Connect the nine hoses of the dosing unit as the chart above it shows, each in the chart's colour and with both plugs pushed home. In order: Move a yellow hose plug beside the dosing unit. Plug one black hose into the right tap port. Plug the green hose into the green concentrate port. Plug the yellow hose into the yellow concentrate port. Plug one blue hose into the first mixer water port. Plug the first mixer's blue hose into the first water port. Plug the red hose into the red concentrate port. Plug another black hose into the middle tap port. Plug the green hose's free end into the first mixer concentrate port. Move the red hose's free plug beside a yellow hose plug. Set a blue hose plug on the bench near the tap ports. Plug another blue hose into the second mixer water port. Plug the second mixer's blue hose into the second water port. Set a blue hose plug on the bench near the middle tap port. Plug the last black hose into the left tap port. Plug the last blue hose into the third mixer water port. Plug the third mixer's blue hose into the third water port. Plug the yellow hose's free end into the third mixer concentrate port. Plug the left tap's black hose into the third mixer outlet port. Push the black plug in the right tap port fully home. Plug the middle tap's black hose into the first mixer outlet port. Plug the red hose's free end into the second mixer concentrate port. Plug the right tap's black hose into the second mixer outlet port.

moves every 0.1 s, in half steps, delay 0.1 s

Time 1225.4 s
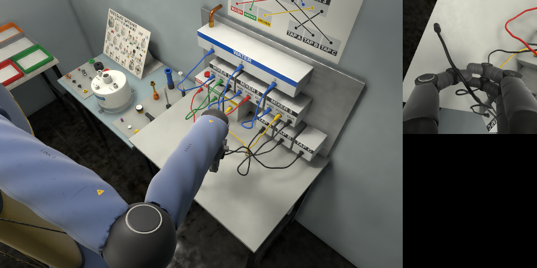C553 R505748406508596527528472592000t500493657i515503659m485503659e469618289

R499532540496530500500
R499528534498526500500
R501522526498522500500
R498516518498516500500
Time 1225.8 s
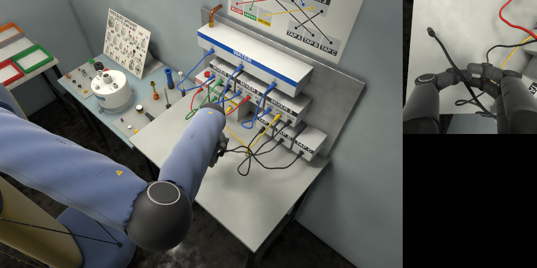C553 R506755414512597522547475584000t500493657i515503659m485503659e475622300

R496510514498512500500
R496504508
hold
hold
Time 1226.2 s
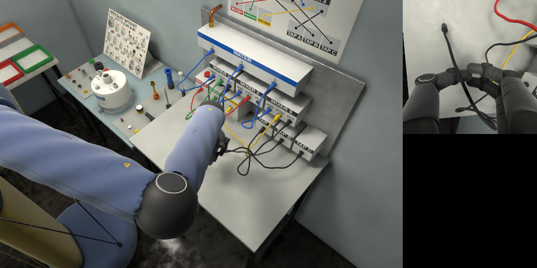C553 R506758417514597520555476580000t500493657i515503659m485503659e477624305

hold
hold
hold
R498496502
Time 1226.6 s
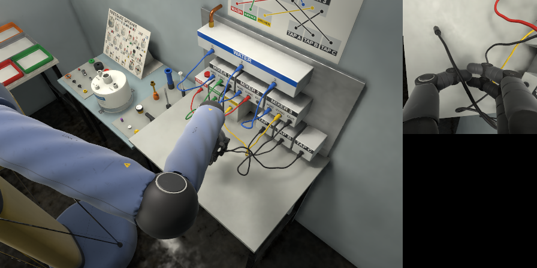C553 R506758417514597520555476580000t500493657i515503659m485503659e477624305

hold
hold
hold
hold
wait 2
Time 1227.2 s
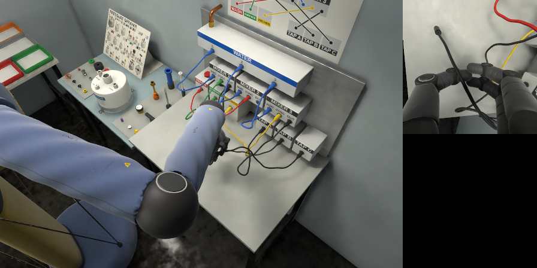C553 R506758417514597520555476580000t500493657i515503659m485503659e477624305

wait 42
R498500498
R502506494500498500500
R506514490498496500500
R508520488498496502500
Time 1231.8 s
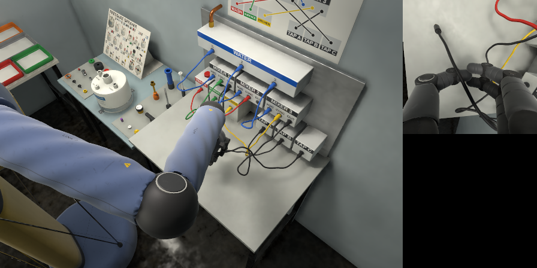C553 R506759417514597520554476580000t500493657i515503659m485503659e477624305

R508528488496494502500
R508532484496492502500
R510534484496492502500e506508518
R512534482494492502500
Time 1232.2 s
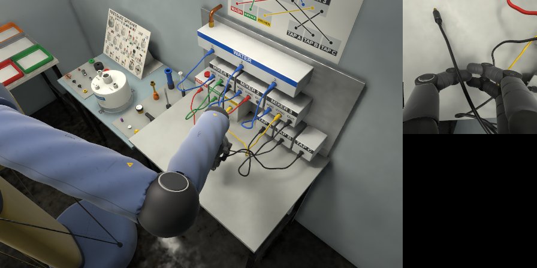C553 R509765414511598518551479583000t500493657i515503659m485503659e477626306

R512532484492492502500
R508534484492490504500
R506536488490490506500
R504538488488490504500
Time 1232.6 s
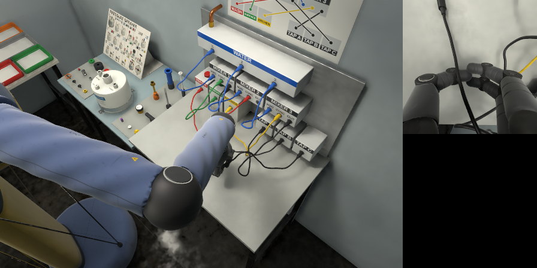C553 R511773410507599514546484587000t500493657i515503659m485503659e479628311

R502534492490492504500
R500528494492494502500
R500518494494494502500
R498510496494496502500
